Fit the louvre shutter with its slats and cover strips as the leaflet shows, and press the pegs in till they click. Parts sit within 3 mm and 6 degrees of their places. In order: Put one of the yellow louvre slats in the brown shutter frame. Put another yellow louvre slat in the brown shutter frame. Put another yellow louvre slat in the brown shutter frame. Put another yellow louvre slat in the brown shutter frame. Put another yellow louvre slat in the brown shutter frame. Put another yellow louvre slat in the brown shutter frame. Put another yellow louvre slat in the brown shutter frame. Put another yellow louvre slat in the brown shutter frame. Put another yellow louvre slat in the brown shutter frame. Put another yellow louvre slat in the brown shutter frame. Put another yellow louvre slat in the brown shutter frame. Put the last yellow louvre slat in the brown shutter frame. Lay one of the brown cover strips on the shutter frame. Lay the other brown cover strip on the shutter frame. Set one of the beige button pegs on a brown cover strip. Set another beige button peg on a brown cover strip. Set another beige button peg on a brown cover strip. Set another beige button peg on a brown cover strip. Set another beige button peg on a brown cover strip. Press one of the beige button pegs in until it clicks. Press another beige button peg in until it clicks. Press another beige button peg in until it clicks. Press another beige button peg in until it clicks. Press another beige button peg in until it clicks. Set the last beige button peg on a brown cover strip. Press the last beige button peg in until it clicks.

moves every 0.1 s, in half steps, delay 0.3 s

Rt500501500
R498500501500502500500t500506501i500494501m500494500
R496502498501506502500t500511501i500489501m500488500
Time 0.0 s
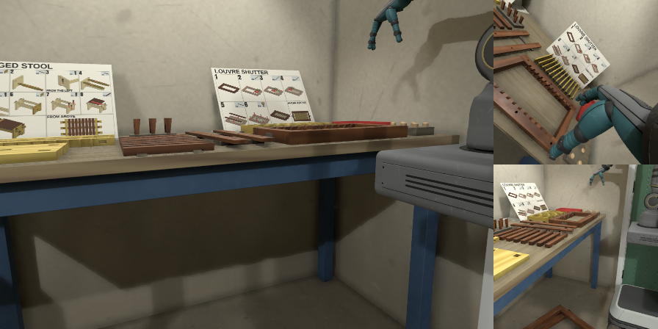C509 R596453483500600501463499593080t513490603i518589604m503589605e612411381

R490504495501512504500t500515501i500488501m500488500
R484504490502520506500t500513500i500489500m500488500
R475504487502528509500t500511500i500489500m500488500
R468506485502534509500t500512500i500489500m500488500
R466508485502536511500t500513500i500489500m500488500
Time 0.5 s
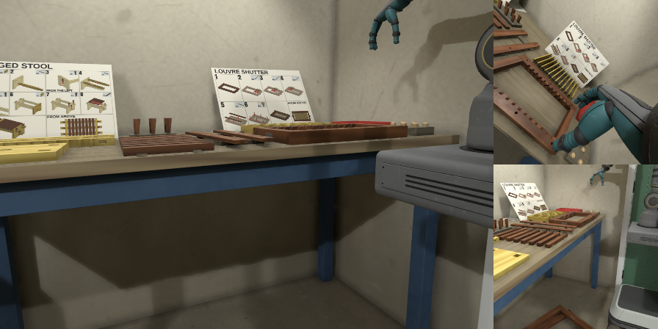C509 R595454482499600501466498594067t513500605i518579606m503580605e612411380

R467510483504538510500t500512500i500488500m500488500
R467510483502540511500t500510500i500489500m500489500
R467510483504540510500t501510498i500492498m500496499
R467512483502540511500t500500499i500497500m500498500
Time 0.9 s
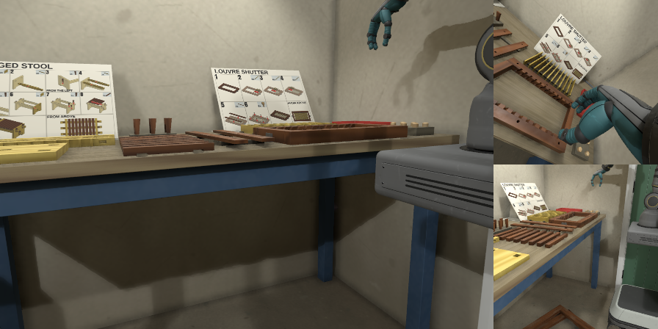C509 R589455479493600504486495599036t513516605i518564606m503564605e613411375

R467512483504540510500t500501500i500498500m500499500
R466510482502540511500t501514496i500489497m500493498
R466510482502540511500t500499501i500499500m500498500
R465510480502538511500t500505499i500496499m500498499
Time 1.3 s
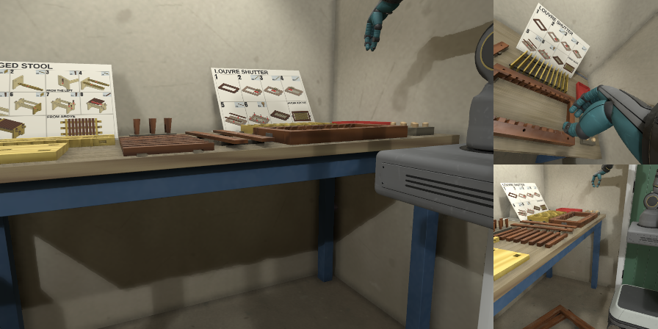C509 R584457476488599508510493599020t513524604i518555605m503557605e611412371

R465510480504538510500t499493502i500506502m500502501
R463508482504538510500
R464508483505540512500
R464510483503540513500
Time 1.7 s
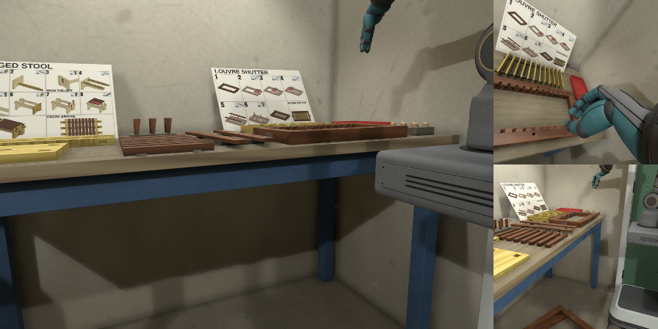C509 R578458473485598512531493595012t513528603i518551604m503554605e609412370

R466510482502540511500
R466510482502540511500
R464510483502540511500
R467510483504538510500
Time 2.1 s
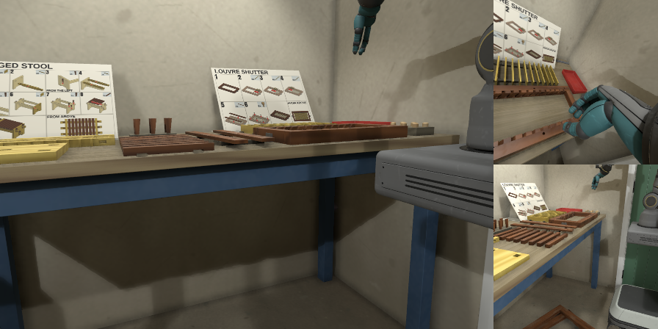C509 R571460470481596519555494583018t512524604i518555606m503555605e606412370

R470508487502534509500
R477506488501526507500
R483504493501518507500
R490502495501510504500
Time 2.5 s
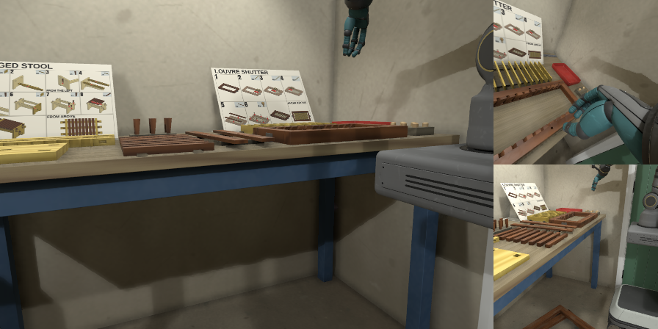C509 R565462467480595525573497568018t512524604i518555606m503555605e605411374

hold
R500500500500502500500
hold
hold
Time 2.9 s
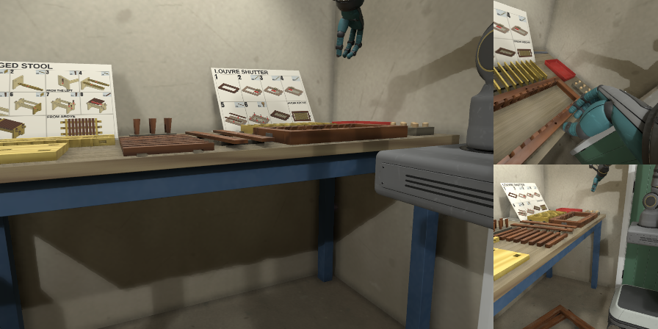C509 R562462465480594528580499560018t512524604i518555606m503555605e604411376

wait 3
R501498504
hold
hold
R501500502
hold
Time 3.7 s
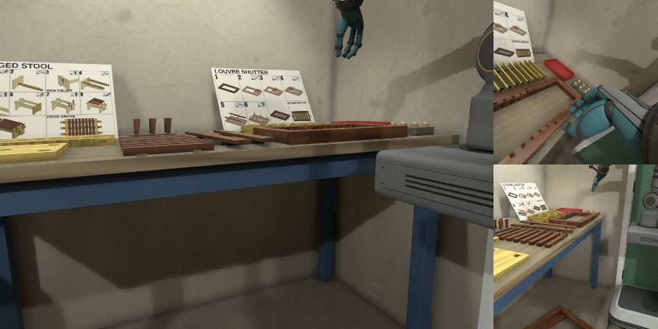C509 R562462465480594528580499560018t512524604i518555606m503555605e604411376

hold
B501500499
B509500494
B522500484
B537499473
B550498463
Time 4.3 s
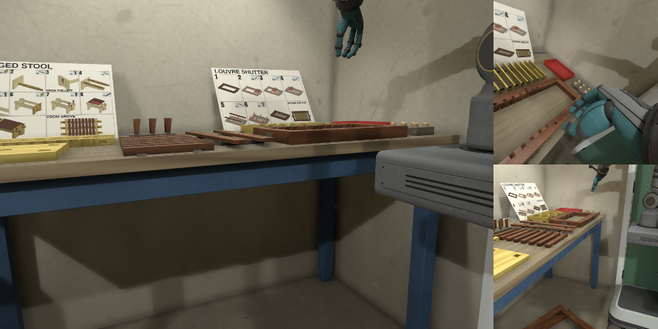C509 R562462466480594528580499560018t512524604i518555606m503555605e604411377

B559498456
B564497453
B564497453
B560497456
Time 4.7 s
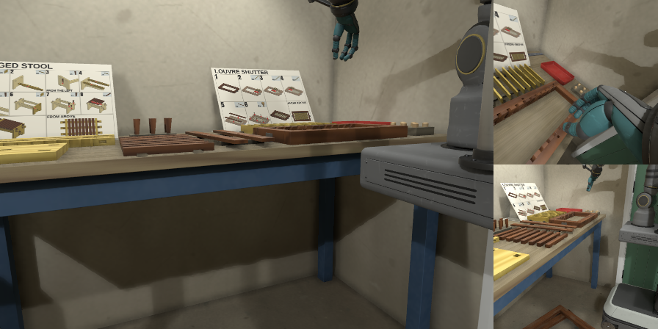C509 R564462481482594530584499554018t512524604i518555606m503555605e600411390

B551498461
B540499470
B525500481
hold
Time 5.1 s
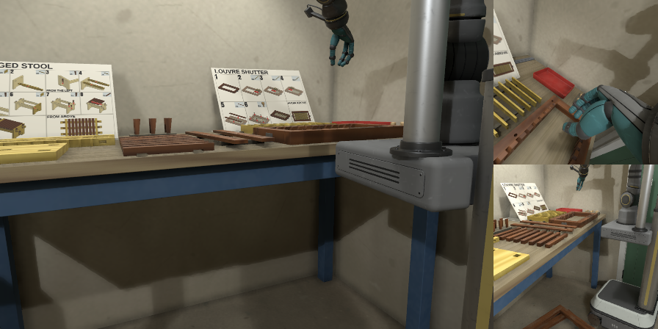C509 R573463514487594532591499542018t512524604i518555606m503555605e595411420

hold
hold
hold
hold
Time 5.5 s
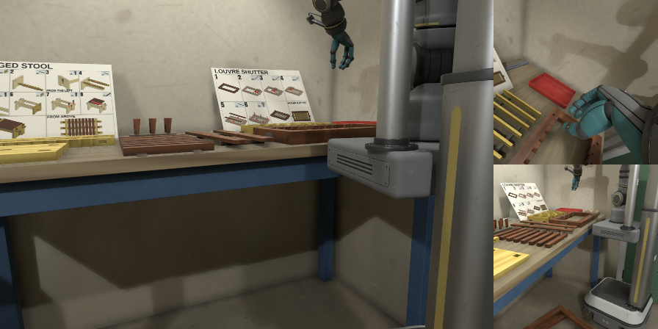C509 R576463524488594532593499537018t512524604i518555606m503555605e594411426

hold
R501506507
R500514516
R502528533497500500500
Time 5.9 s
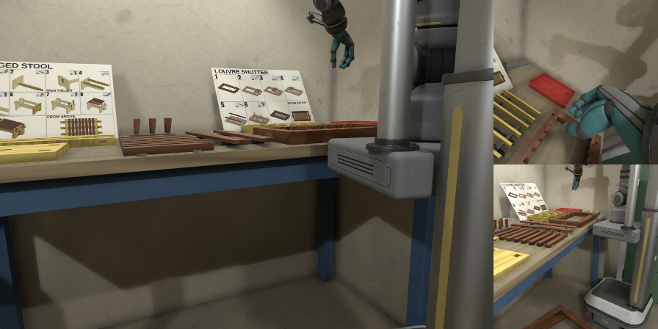C509 R576462523488594532593499538018t512524604i518555606m503555605e594411426

R504542547
R505556564496500498500
R505566575
R504570581496500498500
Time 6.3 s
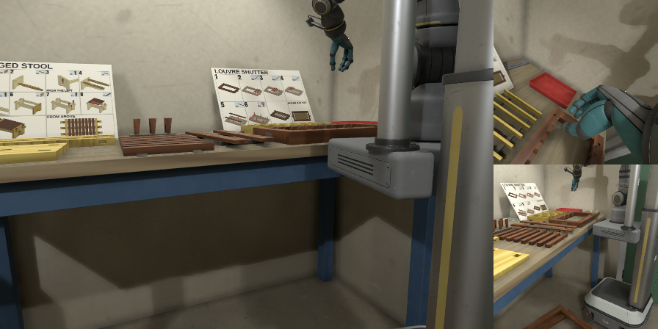C509 R576466527488594531593499538018t512524604i518555606m503555605e595411432

R503572582
R501570581497500500500
R501570581497500500500
R500568579
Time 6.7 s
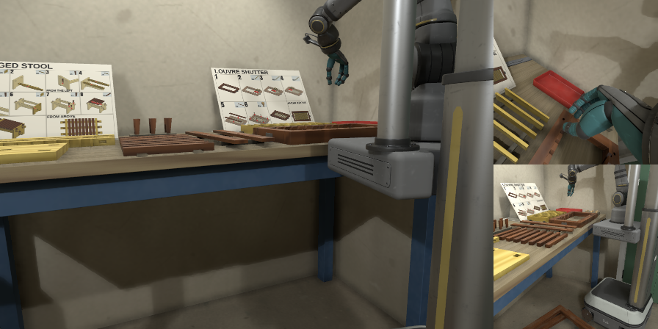C509 R577476539489595529593499537018t512524604i518555606m503555605e597413445

R500568579497500497500
R500566579497500497500
R502566578
R502562572497500500500
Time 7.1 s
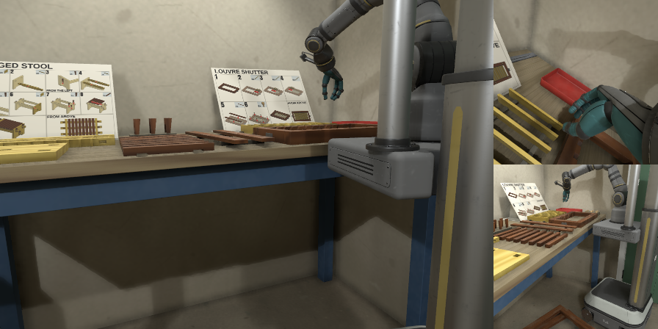C509 R577488552490596527593500537018t512524604i518555606m503555605e598419462

R503556564
R502542548
R502528533500500500500
R502512517
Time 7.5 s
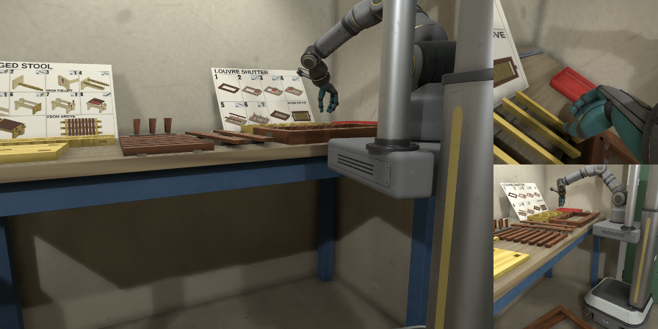C509 R577500565491597525593499537018t512524604i518555606m503555605e596430476

hold
hold
hold
hold
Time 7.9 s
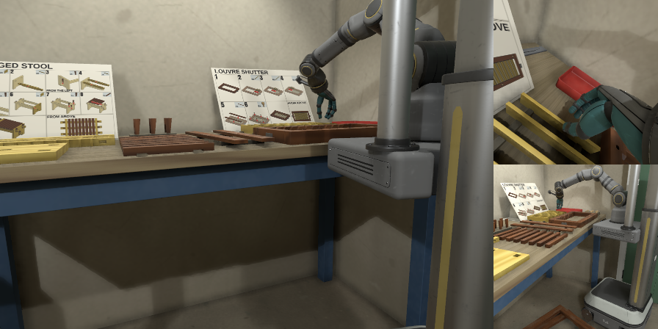C509 R577505571491597524593499537018t512524604i518555606m503555605e595437482

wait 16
R501502502
R500508500
R500516500
R500524500
R503530500e505512509
R503530500
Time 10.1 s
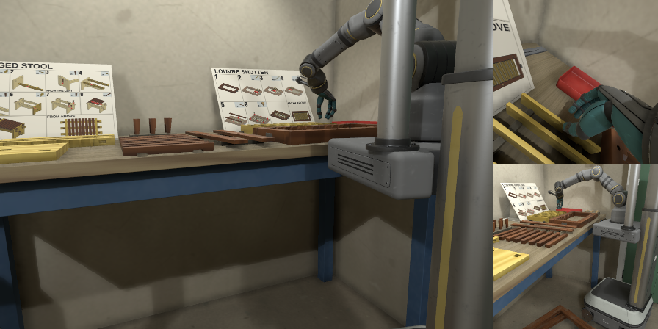C509 R577505571491597524593499537018t512524604i518555606m503555605e595437482

R503524500
R500516500
R500508500
hold
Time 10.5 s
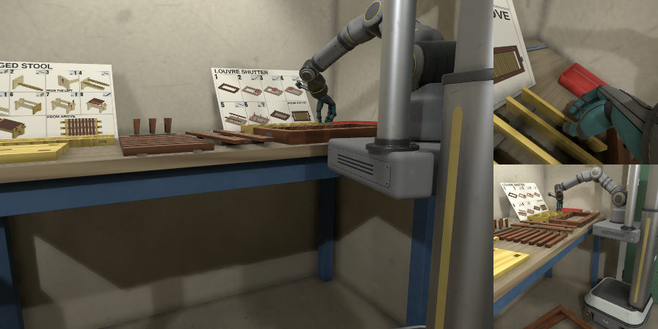C509 R577510571491597524593499537018t512524604i518555606m503555605e595438484

hold
hold
Rt500506500i500494500m500495500
hold
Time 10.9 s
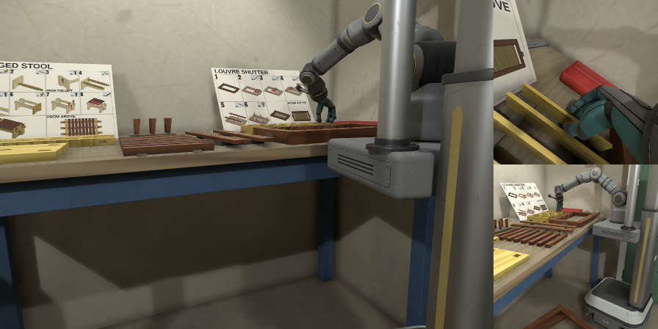C509 R577512571491597524593499537018t512524604i518555606m503555605e595439484

Ri500494500
Rt500505500i500494500m500495500
Rt500504500i500494500m500495500
Rt500505500i500493499m500495500
Rt500500499i500498499m500495500
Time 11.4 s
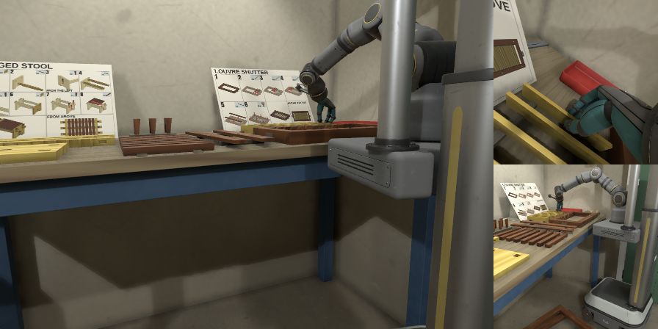C509 R577512571491597524593499537008t513529605i518550606m503550605e595439484

Rt501505498i499495498m500499499
Rt501514495i499491497m500498498
Rt502522492i499487495m500496497
Rt502522491i499486494m500494497
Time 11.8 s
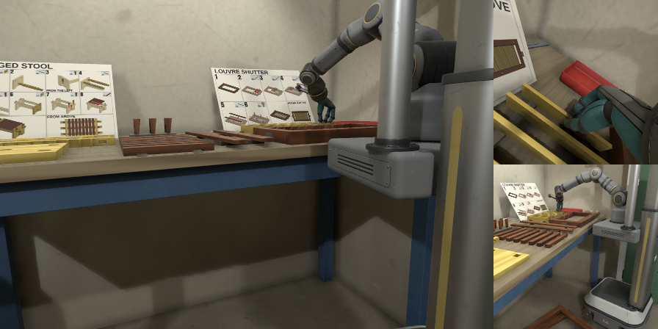C509 R577512571491597524593499537003t512530605i518545606m503546606e595439484

Ri498485493
Rm501494497
hold
hold
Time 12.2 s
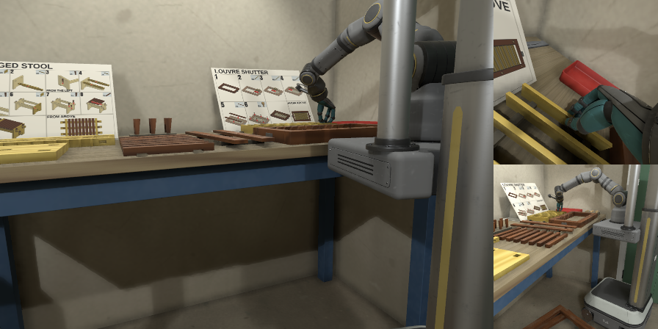C509 R577512571491597524593499537001t513532604i519545606m503546605e595439484

R501496502
R501492502
R501486502
R503478500
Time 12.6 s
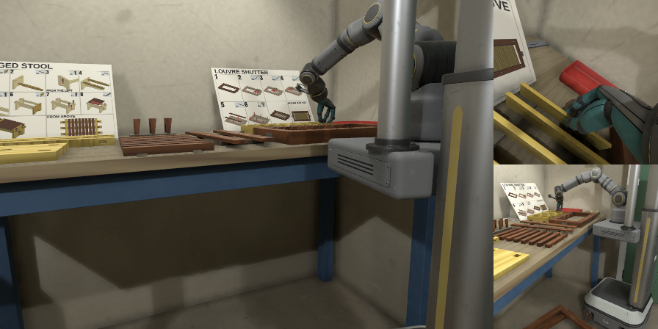C509 R577512571491597524593499537001t514531605i523543605m504545604e595439484

R502468499
R502458499
R503448495t501522490i493486493m500496498
R506444482498500504500
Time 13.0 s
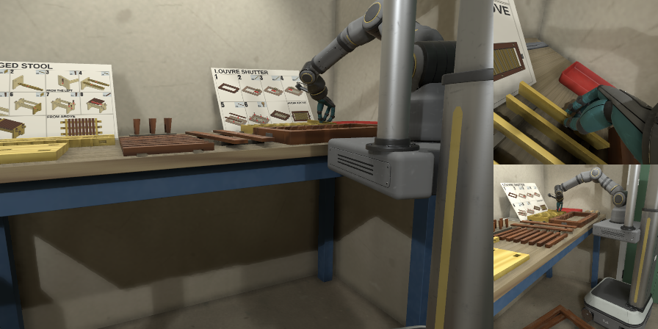C509 R577509571491597524593500537001t514531605i523543605m504545604e595438483

R513458451496500514500t503522491i494487494m500493497
R521476421491500523500
R530494400488500529500
R532500393487500530500e549436416
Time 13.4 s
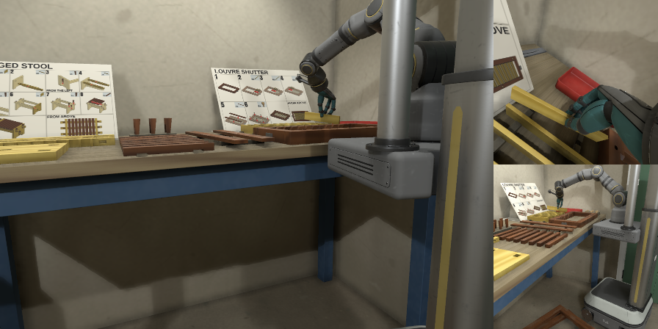C509 R577501569490597524593501537001t512532604i519543605m504547605e597433479

R532504393487500530500t505522491
R532504393485502532500
R530506392486502533500
R530506392486502533500
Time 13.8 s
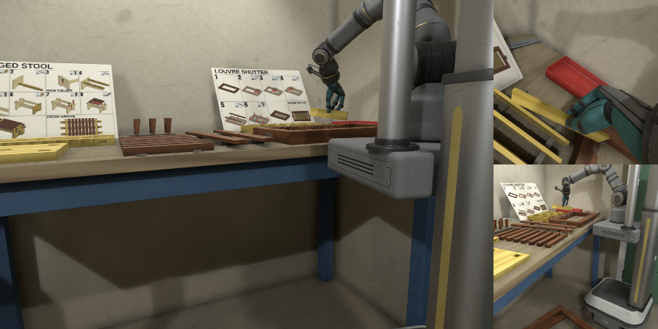C509 R581499555476595519592515536001t512532605i520543605m504547605e603423469

R532506390486500533500
R532506390485500532500
R529506399485500529500
R522506412488500526500
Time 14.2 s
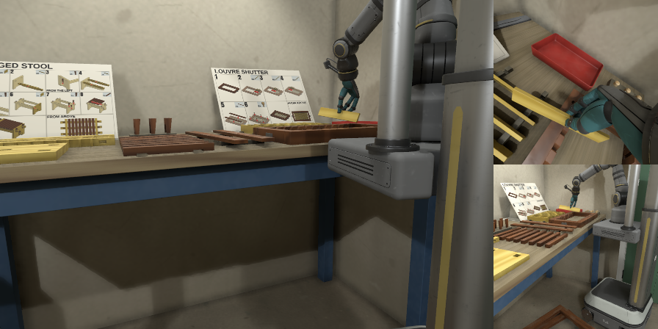C509 R585500536459590513587535534001t512532605i520543606m504547605e606415452

R516504436491500521500t506521490
R510502457493500514500
hold
hold
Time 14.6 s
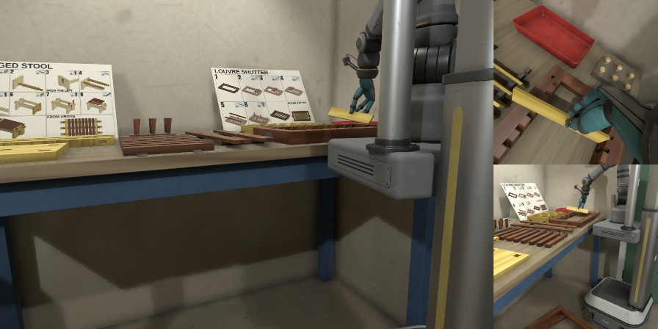C509 R590501517443582506579553530001t512532605i520543606m504547605e595411434

R502500499
hold
hold
R500502500
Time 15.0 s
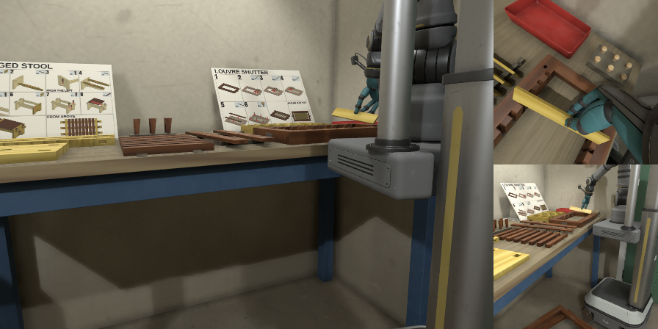C509 R591501513439579505577557529001t513532604i520543606m504547605e594411432

R498504501497502500500
R496506501496504498500
R494506502493506495500
R493508501491508492500
R492510499488508492500
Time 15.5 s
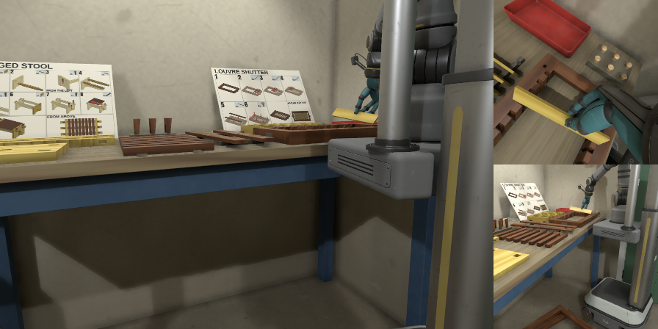C509 R591502512439579504577557529001t513532604i520543606m504547605e594411433

R493510498488508492500
R494508500489508494500
R496506498493506495500
R497504500496504495500t506521491i497485492m500492496
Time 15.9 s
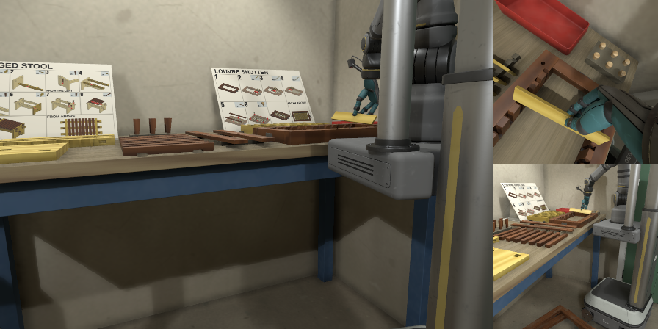C509 R590503512442582503580556522001t513532604i520544606m504547605e596411435

R497502500499502498500
hold
Ri500487494
hold
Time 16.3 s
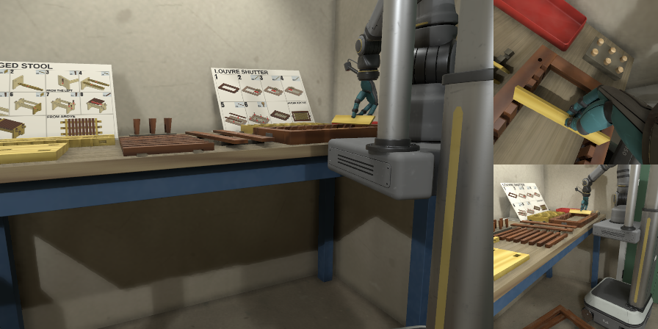C509 R589504512445584501583554517001t513532604i519544606m503546605e598411437

Rt505521491i502488495
hold
hold
Rt503521491i499485493
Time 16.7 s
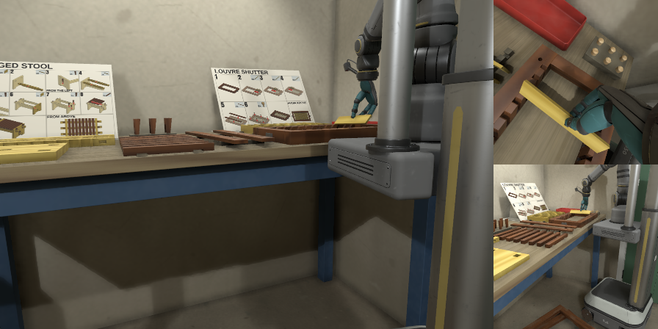C509 R588505512445584501583554516000t513532604i514545605m503545605e598411437

hold
hold
Rt500521491i494483492m501493496
hold
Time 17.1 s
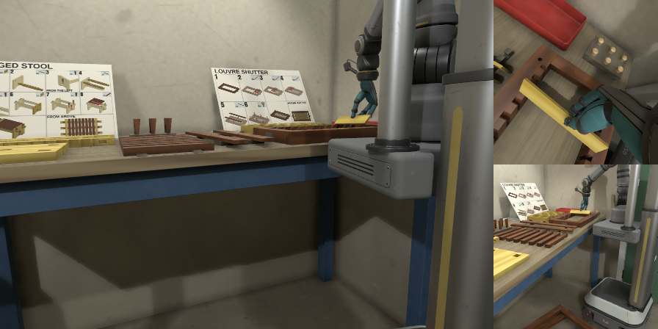C509 R588505512445584501583554516000t516532604i521544606m503545605e598411437

hold
Ri498486494m501494497
hold
Ri500487494
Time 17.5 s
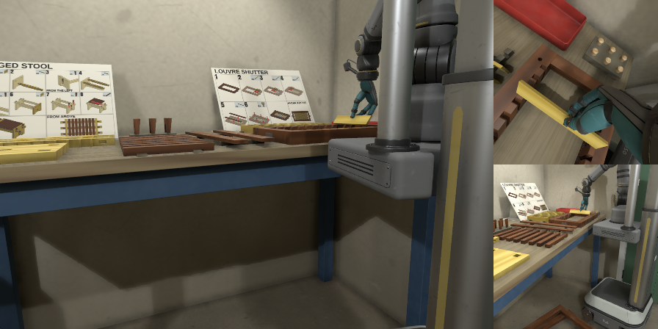C509 R588505512445584501583554516001t514531605i517544606m503545604e598411437

hold
hold
hold
hold
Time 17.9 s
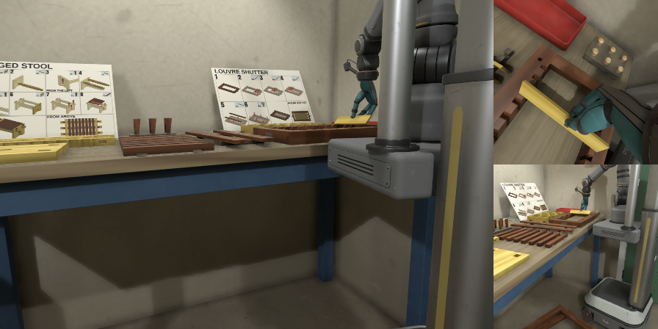C509 R588505512445584501583554516001t513531604i516544606m504545604e598411437

hold
R504498502500498500500t502518493i500489496m500496498
R504498502502494499500t502516494i500491496
R505498503503490500500t502514495i501491497m500497499
R503498503504488499500t501513496i501492497
R504496505504488499500t501512496m500497499
R503496503504488499500t500511496
R503496503503488500500
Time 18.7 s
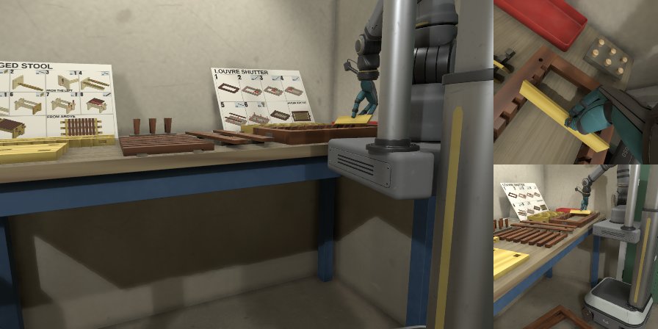C509 R589504512446584500582553519001t513532604i517545606m503546605e598411437

R503496503503490500500t500510497
Ri499493497
Rm501497499
R501500502500498500500
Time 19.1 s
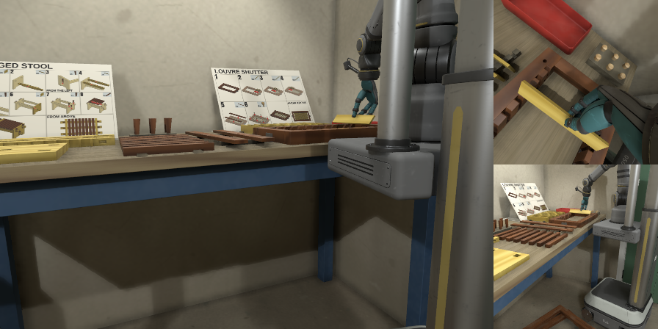C509 R589504513446584498581552526001t513531605i518545606m503546605e597411436

hold
hold
hold
hold
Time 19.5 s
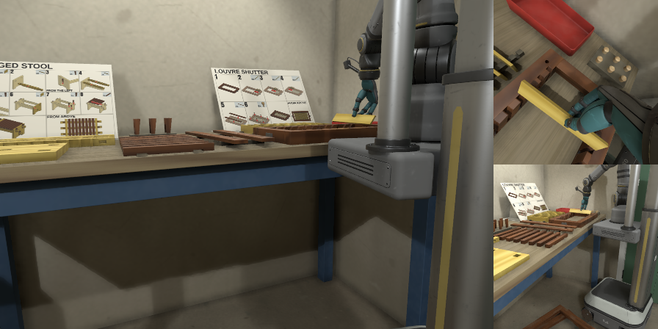C509 R589503513446584497580552529002t513531605i518545606m504546605e597411436

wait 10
R500502500497500500500
R497502500i500494498m500498499
R496504498494502500500
R496504498
R497504500496502501500m500497498
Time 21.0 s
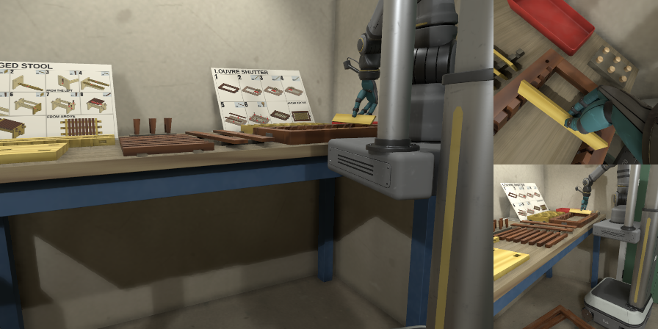C509 R589504513446584496580552529002t513531605i518545606m504546605e597411437

hold
R500500500
hold
hold
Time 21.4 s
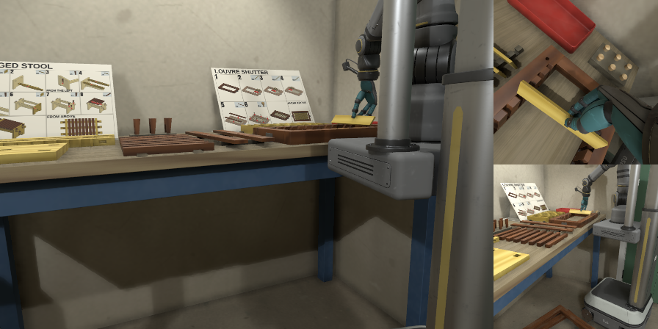C509 R589504512446584495580553527002t513532605i518545606m504547605e598411438

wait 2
R500502500500502500500
R497506500502504499500
R496508498
R494508500
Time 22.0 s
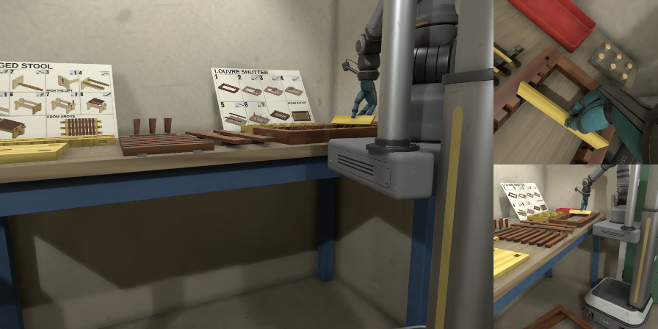C509 R589504512446584495580553527002t513532605i518545606m504547605e598411438

R494508500
R494510500
R496510498
R496508498
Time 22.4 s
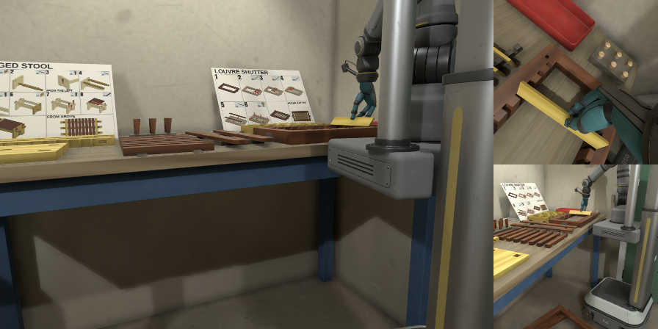C509 R588506512446584496581553526002t513532605i518545606m504547605e598411438

R497506500
hold
hold
hold
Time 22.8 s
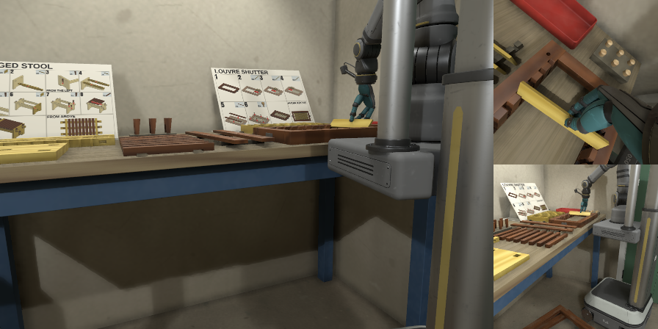C509 R587507512446584496581553526002t513532605i518545606m504547605e599411439

R500502500
R499504498
R495508497503502500500
R492512497
R492514497503502500500
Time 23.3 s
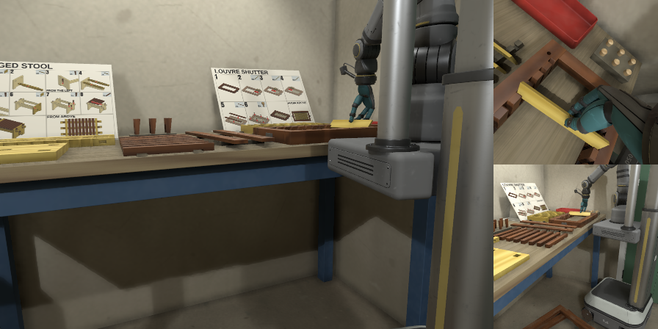C509 R587508512446584496581553526002t513532605i518545606m504547605e599412439

R492514497
R495512497502502499500
R496510498
hold
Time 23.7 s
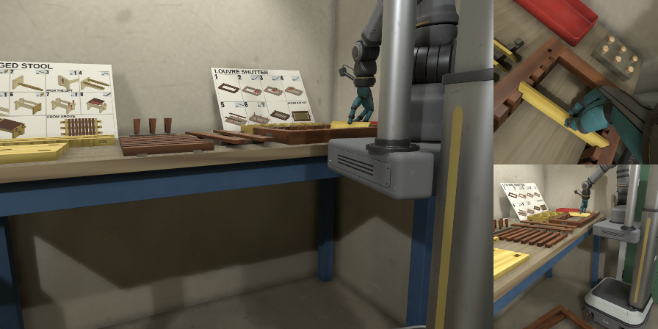C509 R585509511446584498581552526002t513532605i518545606m504547605e599412439

R500502500
hold
hold
R501500502
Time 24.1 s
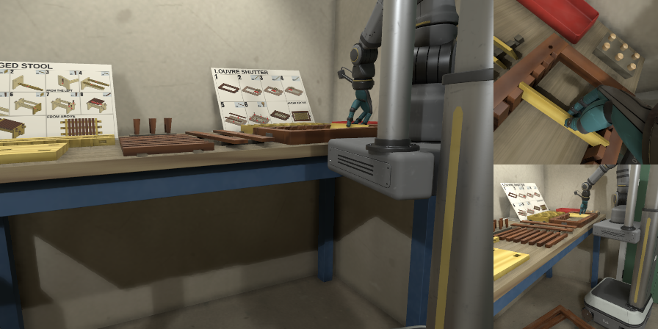C509 R584511510447585499582552525002t513531605i518545606m504546605e599412440

Rt500508497i499495498m500498499
Rt500503499i500498499m500499500
Rt500499500i500501500m500501500
Rt500499500i500502500m500502500
Rt500498500i500502500m500502500
Rt500498500i500503500m500503500
Rt500496500i500506500m500505500
Rt500497500m500503500
Rt500498500
hold
